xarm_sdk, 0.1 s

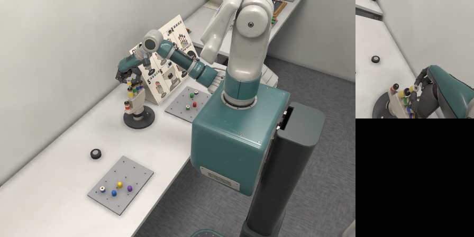R 590 -256 993, 2 1 -100, 87 50 2, 5, tips 18 32 106, 18 60 108, 7 45 62, -10 42 56, -22 42 51. Base. Camera -84 516 1809, 35 -61 -71, -87 -50 0
arm.set_servo_cartesian([590.1, -256.1, 992.6, 178.7, 0.0, 119.9])
arm.set_gripper_position(46)
arm.move_thumb(17.6, 32.3, 106.4)
arm.move_index(18.3, 59.8, 107.9)
arm.move_middle(6.7, 45.2, 62.4)
arm.move_ring(-9.9, 42.4, 56.1)
arm.move_little(-21.9, 42.0, 51.1)
base.move(0.0, 0.0, 0.0)

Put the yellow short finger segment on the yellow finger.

arm.set_servo_cartesian([589.4, -256.0, 988.8, 178.6, 0.0, 120.0])
arm.set_gripper_position(0)
arm.move_thumb(17.5, 35.2, 104.9)
arm.move_index(19.2, 54.5, 105.5)
arm.move_middle(6.8, 44.4, 62.9)
arm.move_ring(-10.4, 41.8, 56.6)
arm.move_little(-21.2, 41.2, 50.7)
base.move(0.1, -0.1, 0.0)
